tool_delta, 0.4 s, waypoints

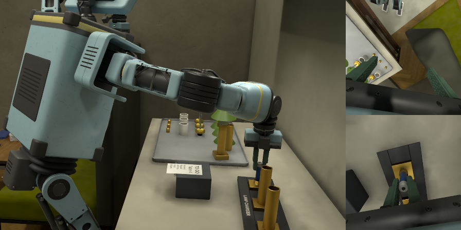R 300 468 1047, 0 100 0, 99 0 -11, 17. L -246 170 1667, 0 100 0, -64 0 77, 110. Base. Camera 1382, 1 28 96, 100 -4 0

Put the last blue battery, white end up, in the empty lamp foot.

R500500506500500500495 L500500500 B500500500
